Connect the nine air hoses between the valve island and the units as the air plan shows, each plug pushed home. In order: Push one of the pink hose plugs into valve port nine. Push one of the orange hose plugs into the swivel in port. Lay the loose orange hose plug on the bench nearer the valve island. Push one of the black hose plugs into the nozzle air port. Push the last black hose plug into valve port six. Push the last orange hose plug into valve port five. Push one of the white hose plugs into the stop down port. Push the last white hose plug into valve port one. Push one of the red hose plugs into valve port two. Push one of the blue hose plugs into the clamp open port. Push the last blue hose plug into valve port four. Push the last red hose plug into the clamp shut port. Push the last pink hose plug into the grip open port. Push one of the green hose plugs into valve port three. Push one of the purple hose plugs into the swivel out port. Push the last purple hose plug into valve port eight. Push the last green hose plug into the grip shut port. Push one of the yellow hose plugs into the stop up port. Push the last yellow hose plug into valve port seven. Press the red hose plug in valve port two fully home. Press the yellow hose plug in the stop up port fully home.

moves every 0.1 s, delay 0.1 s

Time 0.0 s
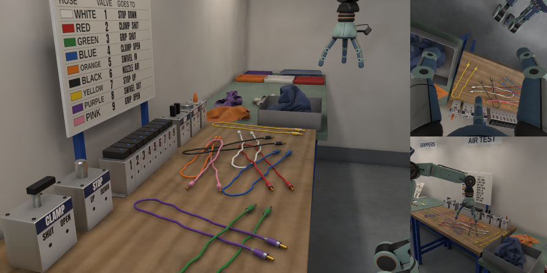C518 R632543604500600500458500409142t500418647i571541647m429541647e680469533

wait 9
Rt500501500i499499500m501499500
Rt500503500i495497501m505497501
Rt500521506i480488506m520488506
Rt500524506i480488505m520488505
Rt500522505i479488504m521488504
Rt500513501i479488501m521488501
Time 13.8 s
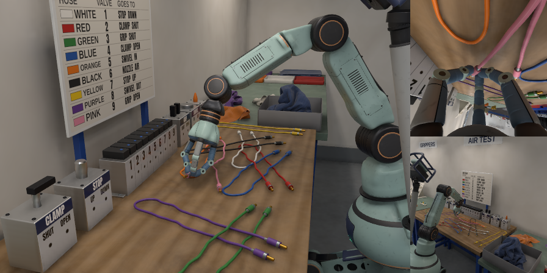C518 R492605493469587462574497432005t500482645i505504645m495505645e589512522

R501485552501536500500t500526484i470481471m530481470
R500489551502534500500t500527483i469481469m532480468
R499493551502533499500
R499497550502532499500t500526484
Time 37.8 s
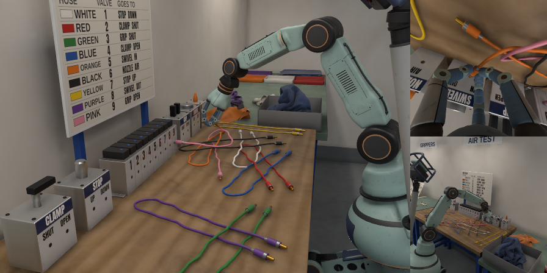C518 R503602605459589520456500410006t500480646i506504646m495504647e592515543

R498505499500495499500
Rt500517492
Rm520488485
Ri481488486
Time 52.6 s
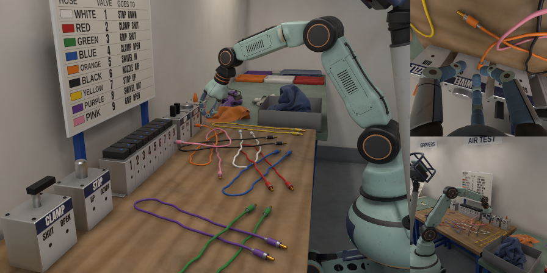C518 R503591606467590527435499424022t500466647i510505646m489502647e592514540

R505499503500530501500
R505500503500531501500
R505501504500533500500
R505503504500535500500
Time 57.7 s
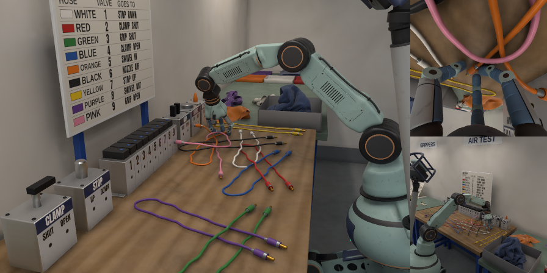C518 R516612611524590535420497560020t500466647i508504646m489502647e574531548

Rt500499500i509516504
Ri511516505
Rt500506500i501498500m502503499
R498503503t500512500
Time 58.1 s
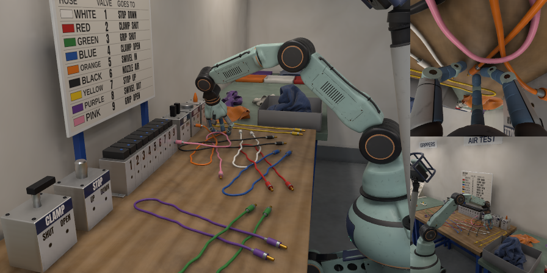C518 R517612611523590536420497560022t500466646i508508646m489502647e574530548

R499504503t500512500
R500505502t500512500
R499507502t500505500i500501501m501500500
R499509502t500512495i486492492m516492491
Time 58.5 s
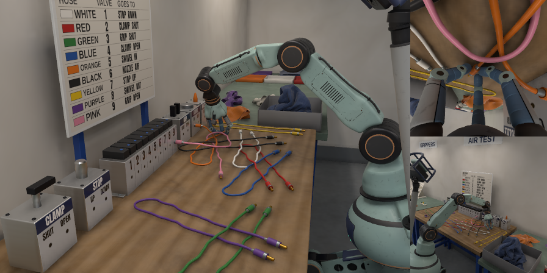C518 R517612612523591536420497560011t500478647i508505646m491504646e574531548

R498510502t500523487i472484478m530484477
R498510502t500531481i465480466m535480466
Rt500529482i467480467m533481467
Rt500528483
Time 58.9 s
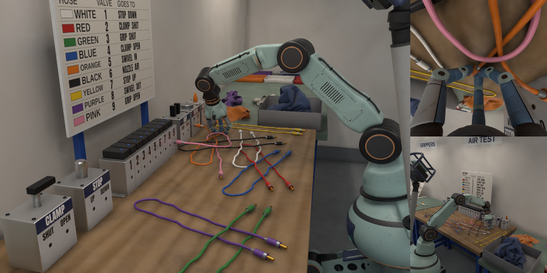C518 R517613612524591535420497561005t500481645i505504645m495503645e573531549

Rt500527484
hold
hold
R503504502
R508499502500502500500
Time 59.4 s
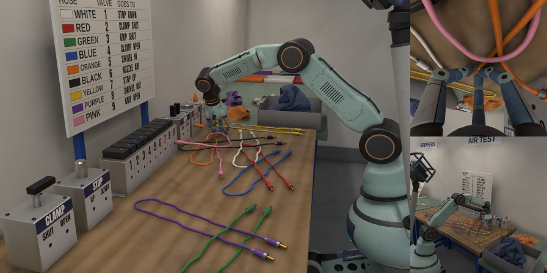C518 R517613612523591535420497561004t500481645i505504645m495503645e574531548

R513490500501511500500
R514482495501521500500t500525486i469481471m531482471
R509482491499530501500t500519490i475484479m525485479
R504486489497536502500t500520490i474484478m526484478
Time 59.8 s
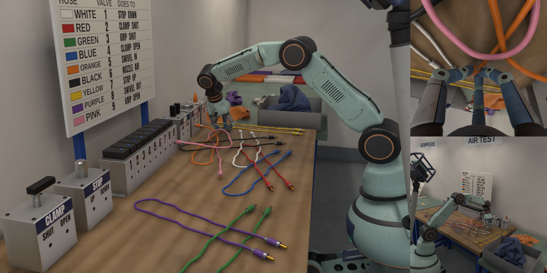C518 R522608610530591530435496576005t500481645i505504645m495503645e575530549

R501489488497538504500t500523487i471482473m529483473
R500491487497539506500t500526485i468480469m532481469
R499492487498538507500t500527484i467480467m533481467
R498494486499538506500
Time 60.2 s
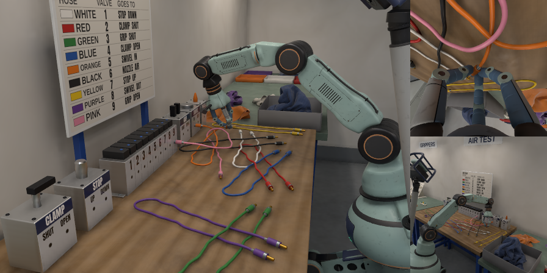C518 R523603604534594507487497599005t500481645i505504645m496503645e574533553

R497495485500538505500t500525486i469481471m530482471
R496495484500539504500t500519490i475484479m525485479
R494496483499539501500t500522488i472483475m527484475
R493496483498538499500t500524486i469481471m530482471
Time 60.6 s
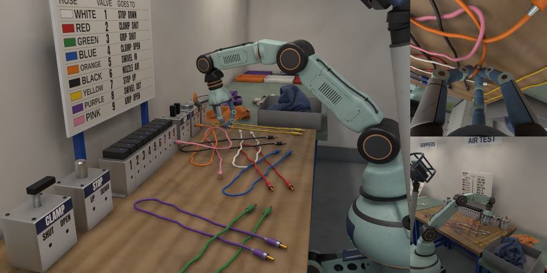C518 R521601597526596490543498590005t500481645i506504646m496503645e575533554

R492497483496539497500t500527484i467480467m532481467
R493498483494538496500
R492499483491537495500
R490498482489537496500
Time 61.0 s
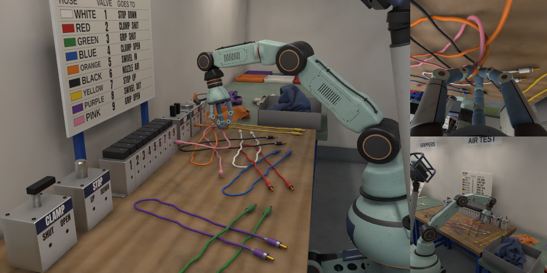C518 R518600589520593470585499553004t500482645i505504645m496503645e575535557

R489499480488537497500
R489500479489537498500
R486500477490538500500
R483499475491537502500
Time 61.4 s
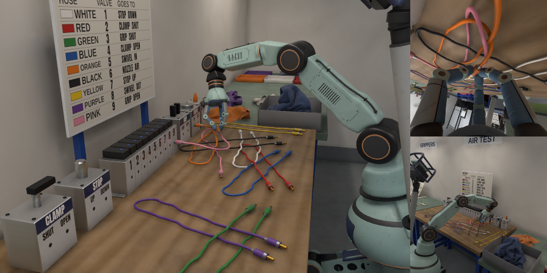C518 R512599579501586449600499500004t500482645i505504645m496503645e579530556

R478500473493532502500
R475502470496526502500
R484502472499515501500
R498501473500503501500
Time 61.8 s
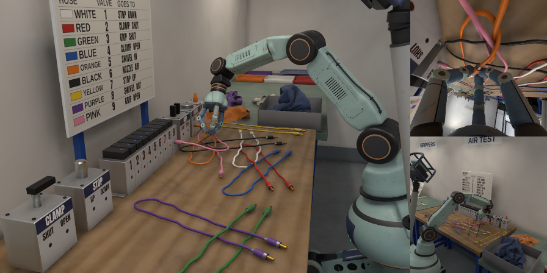C518 R503600569477581446592499460004t500482645i505505645m496503645e582524551

R509499472501486500500
R513497469502473500500t500524486i470481471m530482471
R510497472503465500500t500521489i472482476m527483476
R505497477504461499500t500524486i470481471m530482471
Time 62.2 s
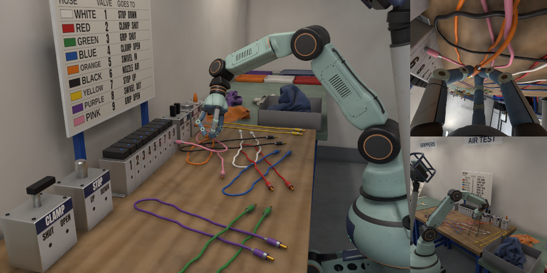C518 R506599554488582444598501481004t500482645i505505646m496503645e582522545

R501497482505461500500t500527484i467479467m532481467
R500497483505461501500
R499497483506461502500
R498498484506461503500t500524486i470481471m530482471
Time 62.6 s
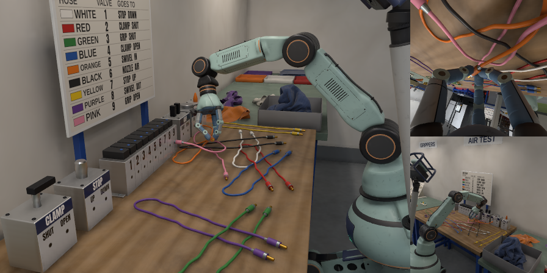C518 R508598547518587453593501537004t500482644i505505645m495503645e573528541

R497498484506461503500t500526484i467479467m533481467
R497497485505462504500t500524486i469480470m531482470
R496498485504462506500t500525485i469480469m532481469
R496498485504462506500t500520489i474483476m527484476
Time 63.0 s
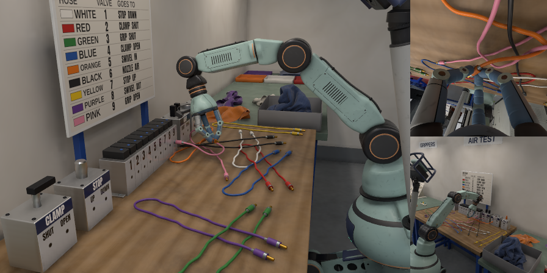C518 R507597541533591476557500582004t500482644i505505645m495503645e569529534

R496498485503461506500t500518491i476484479m525485479
R496498486501462506500
R495498486500462505500
R495498486500462504500
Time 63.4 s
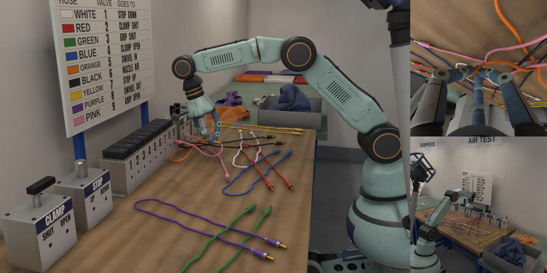C518 R505596535532595499503500600005t500481645i505505646m495503646e571527526

R495499486500461503500
R495499486499461502500
R494499486499461501500
R494499486500461501500m525486479
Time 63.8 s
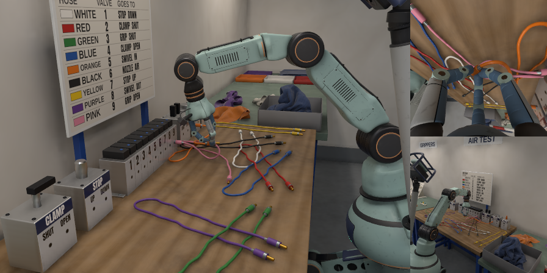C518 R503596530524596514448500585005t500481645i504505645m495503646e573524521

R494499485501461500500
R494499487502465499500
R496500492501478499500
R499499497500492500500
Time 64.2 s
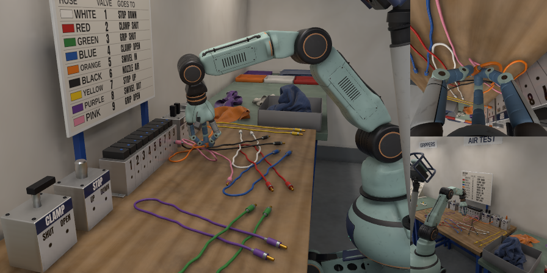C518 R500596525514595527411500547005t500481645i504505645m495503646e576521518

Rt500520489i474483477m527485477
Rt500523487i472481473m530483473
R499501499500498500500t500527484i468479467m533481467
R497501494501484499500
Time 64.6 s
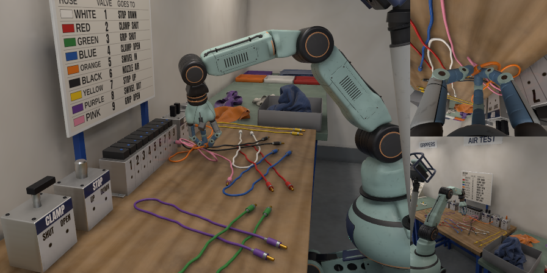C518 R500595524513595527410500544005t500481645i504505645m495503646e576521518

R495500488503469499500
R495500486504463500500
R494500487504461500500
R493500488504461500500
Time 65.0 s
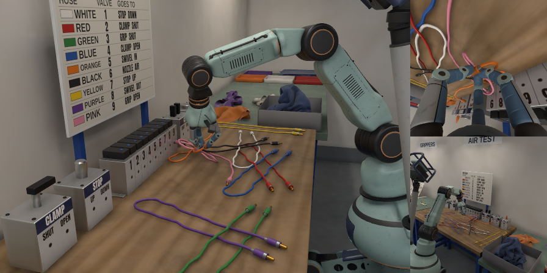C518 R497596520500594535400500501004t500482645i504505645m495502646e581517515

R493501488504462501500t500524486i471481472m531483471
R493502489503462502500t500527483i469479467m534481466
R492502490503462502500t500527484
R489503491502462502500t500526484
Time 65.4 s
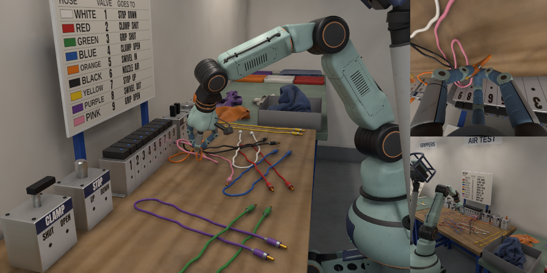C518 R493596515478591534416500446000t500486643i504502645m495500645e588513516

R486504493501462502500t500518489i470486470m531487470
R484505496500465501500
R485505498500474501500t500499506i505506503m497507503
R491503499t500498502i493499496m508501496
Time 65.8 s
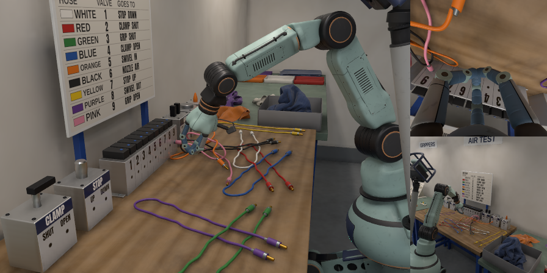C518 R487598512462590519456500410000t500490641i504500644m494498644e590512518

R498501500499497500500t500492504i504505502m497506502
Rt500500501i501501500m499503500
Rt500509497i489495493m512496493
Rt500520490i478487483m523488483
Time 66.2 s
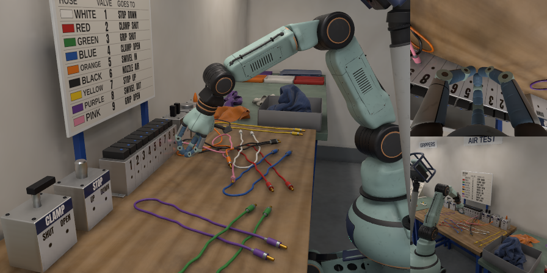C518 R485599512461590516461500408004t500486646i507504646m492503646e590512518

Rt500500501i501501501m499502501
Rt500483502i505504502m497503502
hold
Rt500483501m499502501
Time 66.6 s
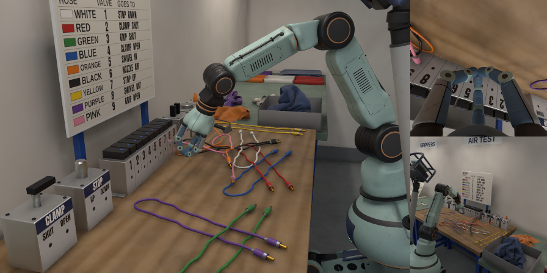C518 R485599512461590516461499408003t500487645i507503646m493503646e590512518

Rt500488501
hold
hold
Rt500498500
